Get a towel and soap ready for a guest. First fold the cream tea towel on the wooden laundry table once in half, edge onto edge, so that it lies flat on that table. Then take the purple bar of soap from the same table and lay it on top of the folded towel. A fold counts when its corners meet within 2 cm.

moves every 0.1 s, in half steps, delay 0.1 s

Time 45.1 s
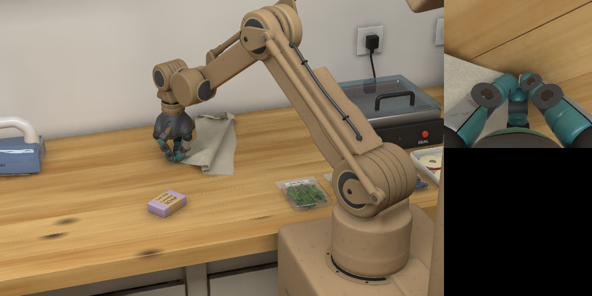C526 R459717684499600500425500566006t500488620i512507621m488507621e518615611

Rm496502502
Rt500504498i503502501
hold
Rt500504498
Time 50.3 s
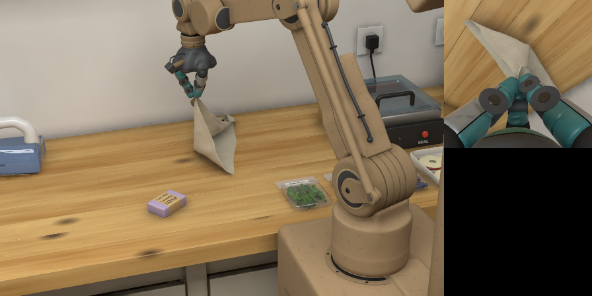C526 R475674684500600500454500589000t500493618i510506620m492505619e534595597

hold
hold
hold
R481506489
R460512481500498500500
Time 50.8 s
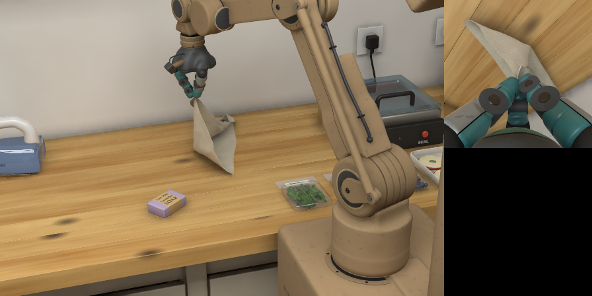C526 R474674684500600500454500589000t500493618i510506620m492505619e534595597

R448518475
R446524474
R451534477500502500500
R459544480500506500500
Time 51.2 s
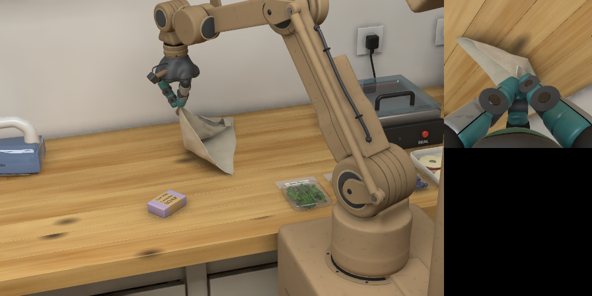C526 R463679679501600500454500589000t500493618i510506620m492505619e529597598

R469552482500506500500
R479556482499506502500
R488558482499508502500
R497558481500508500500
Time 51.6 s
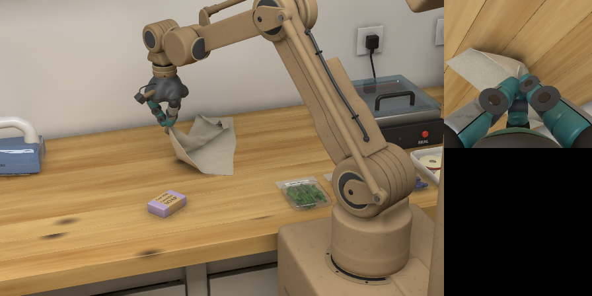C526 R457691675500600500458500591000t500493618i510506620m492505619e524601599

R500550485500508500500
R500538489500506500500
R502520494
hold
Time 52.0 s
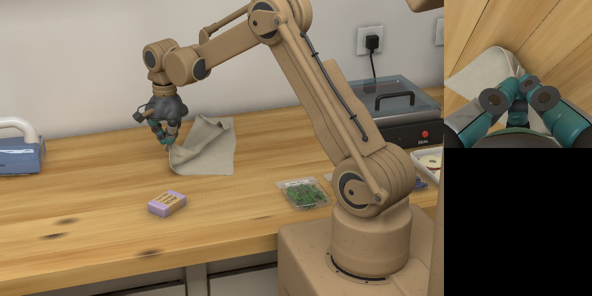C526 R456701672500600500463500593000t500493618i510506620m492505619e522603600

hold
hold
R519504495500512500500
R540506489500524500500
R551508487499528502500
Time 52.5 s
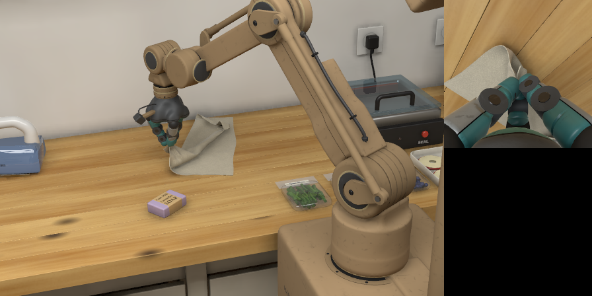C526 R458702672500600500466500594000t500493618i510506620m492505619e522603600

R556512487499530502500
R555516489500530500500
R554518491500528500500
R553522492500528500500
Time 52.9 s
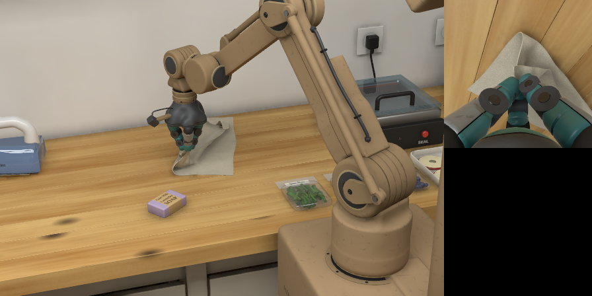C526 R470704669499600500487500599000t500493618i510506620m492505619e528598598

R553526492501528498500
R548530490499526497500
R542532488498522499500
R533528488500518500500
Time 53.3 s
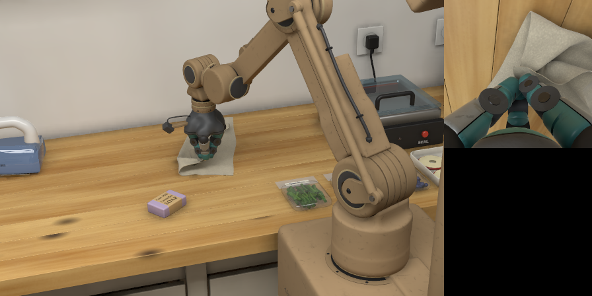C526 R480709667500600500506500600000t500493618i510506620m492505619e531597598

R522522490500514500500
R511512494
hold
hold
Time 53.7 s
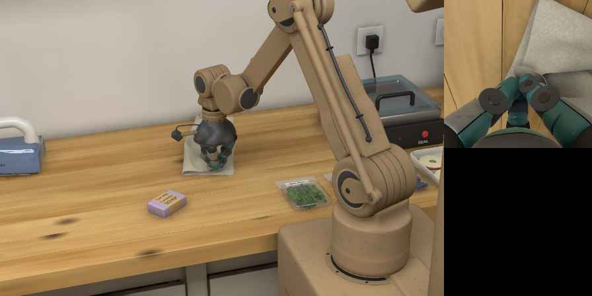C526 R486715665499600500518500598000t500493618i510506620m492505619e532597599

hold
Rt500517485i478487478m520489480
Rt500503495i492495491m506497493
R503498499t500487501i510506499m488507500
Rt500470502i523513500m478513501
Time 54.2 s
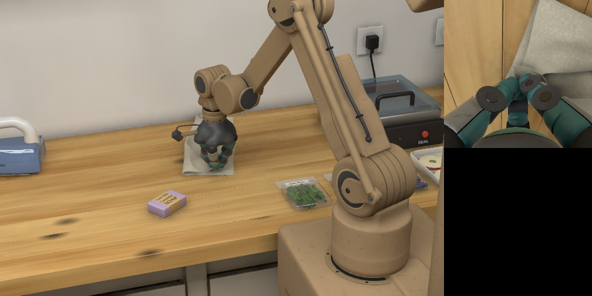C526 R486715665500600500518500598000t500492618i511506620m491505619e532597599

Rt500468502i524514500m473515500
R500500500t500477501i520512500m480512501
Rt500490500i510506500m489506500
Rt500498500
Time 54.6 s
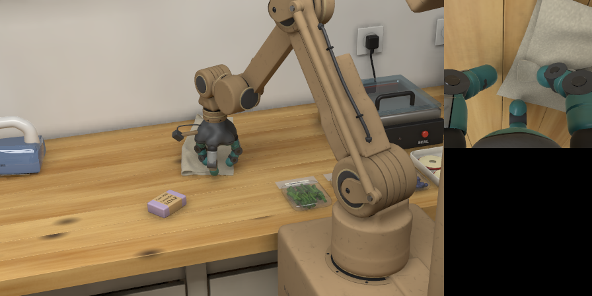C526 R486715665500600500518500598052t500462619i531518620m469518619e532597599

hold
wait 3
R503500499
R503500497
R506498496
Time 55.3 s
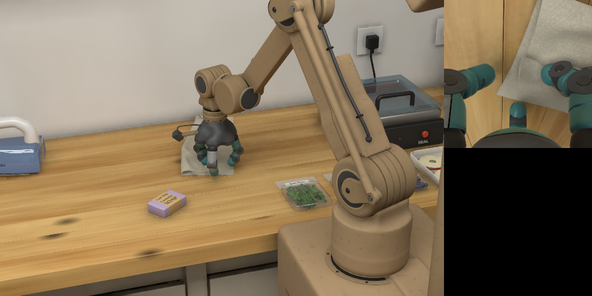C526 R487715665500600500518500598056t500462620i533519620m467519619e532597599

R509498495
R511500494
R515500491
R518500488
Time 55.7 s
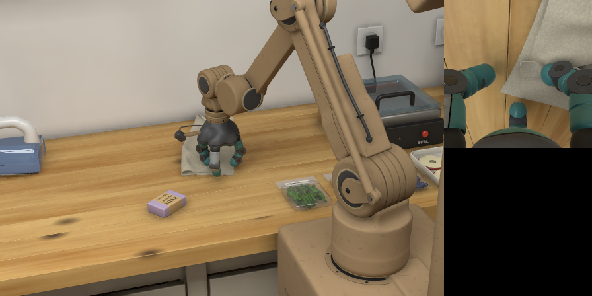C526 R488715664500600500518500598056t500462620i533519620m467519619e533596599

R523498488
R525498487
R526496485
R526494485
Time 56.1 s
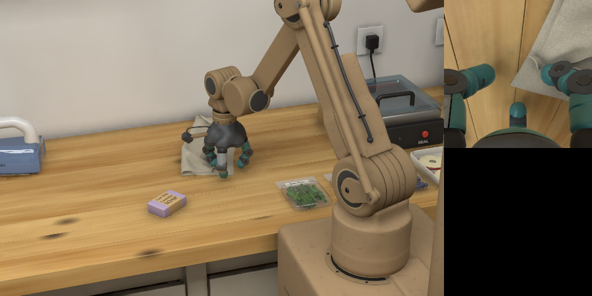C526 R492715661499600500518500598056t500462620i533519620m467519619e535594597

R523490486
R518482488
R512474492
R499466502
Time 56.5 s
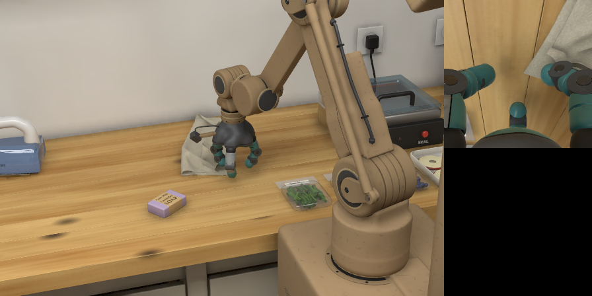C526 R498712658499600500518500598056t500462620i533519620m467519619e539592593

R480458515
R461464531
R446478544
R441494551
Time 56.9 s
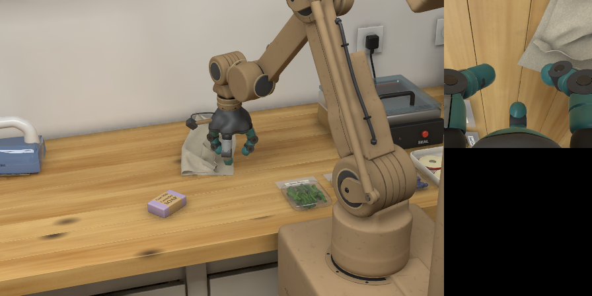C526 R494705661500600500518500598056t500462620i533519620m467519619e540590591

R442508549
R449512543
R458512536
R474508524
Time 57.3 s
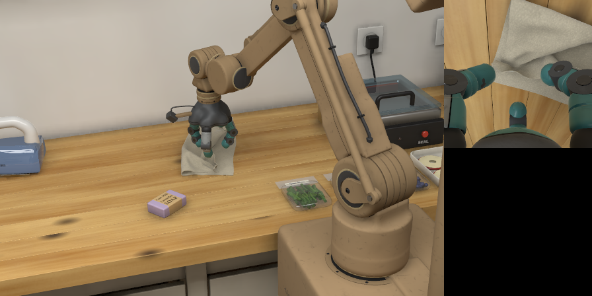C526 R482705672500600500518500598056t500462620i533519620m467519619e533597599

R489502510
hold
hold
hold
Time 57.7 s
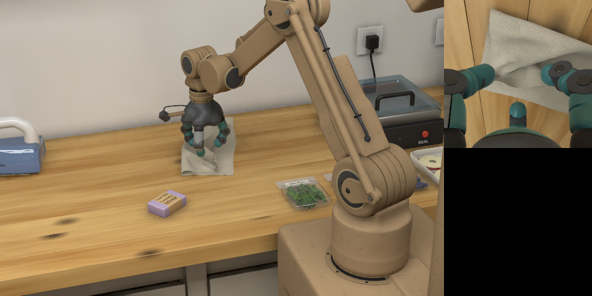C526 R478706675500600500518500598056t500462620i533519620m467519619e530599601

R492508492t500503500i497498500m503498500
R485518485t500507500i494496500m506497500
R482522481t500510500i491495500m508495500
R484524482t500505500i495497500m504498500
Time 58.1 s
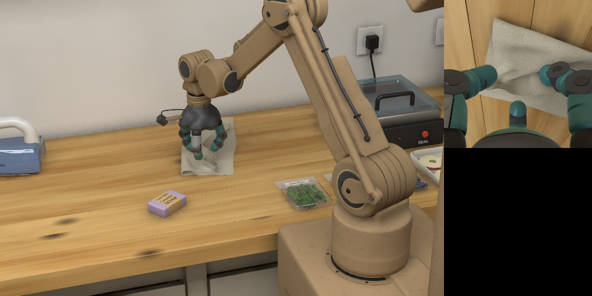C526 R476709673500600500518500598049t500466620i530518620m470517620e529600601

R488528486t500505500i495497500m504497500
R491532492t500502499i496498498m503498499
R495528496t500507497i490495495m509495496
R499520497t500501500i499499500m502499500
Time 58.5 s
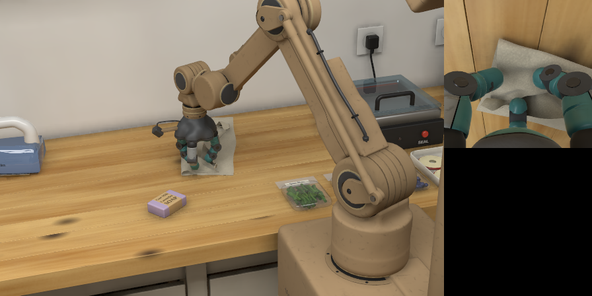C526 R474715671500600500518500598037t500472619i525514619m475515619e526602603

R500510500t500503499i496498498m504498498
Rt500505498i494497497m506497497
Rt500506497i493496496m507496496
Rt500503499i496497498m504498498
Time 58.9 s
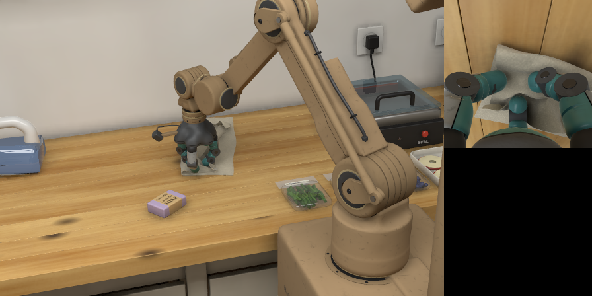C526 R473717671500600500518500598025t500476617i519511617m480512617e525603604

Ri499500500m501500500
R501500492t500498502i503502502m497502502
R502502479t500497502i504502503m496502503
R502502470
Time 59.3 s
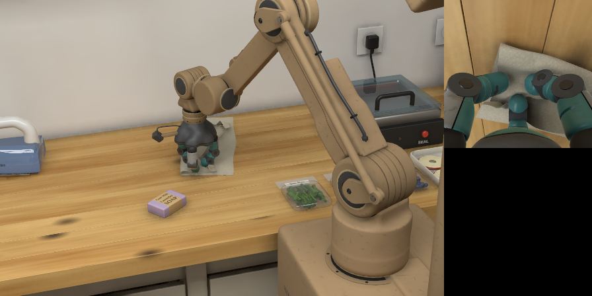C526 R474717669500600500518500598022t500477617i517510616m482511616e525603604

R502502464m497502502
R504502460i502501501
R502502460t500498501
R501504463
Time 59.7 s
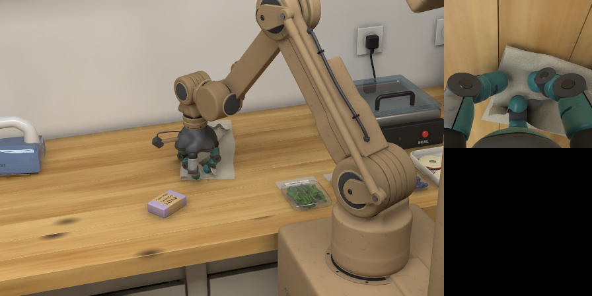C526 R474718661500600500518500598027t500477618i520512618m479512618e526601600

R502502466i501501501
R502502475m498501501
hold
hold
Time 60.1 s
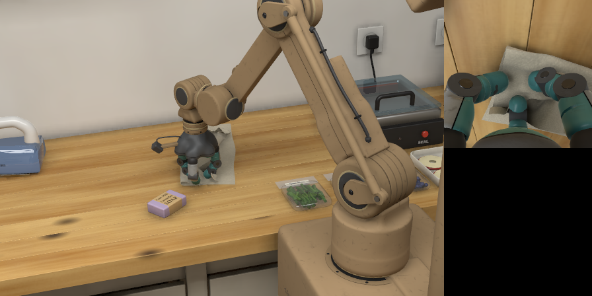C526 R474718655500600500518500598027t500477618i521512619m478512618e526598597

hold
hold
hold
hold
R500480500t500497502i502501501
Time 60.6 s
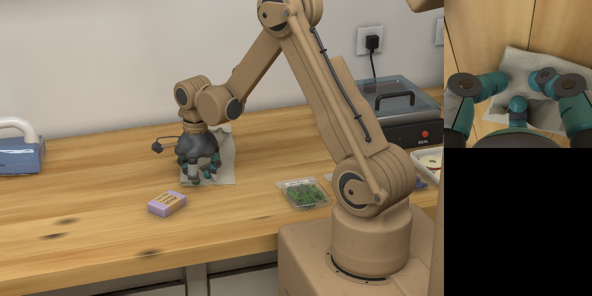C526 R474718655500600500518500598027t500477618i521512619m478513618e526598597

R501456503t500496502i503502501m497501501
R507444520500498500500t500495501i504502501m497502501
R512442542500496500500t500495500i504502500
R519458567500492500500m498501500
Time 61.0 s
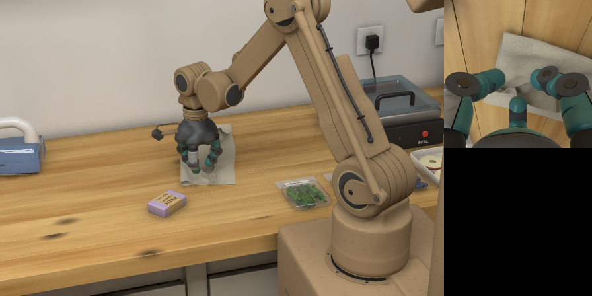C526 R475709658500600500517500599034t500473620i523513620m476514619e529595594

R523474584500490500500t500498500m498501500
R525486594500488500500
R527490594503488499500
R525492594503488499500
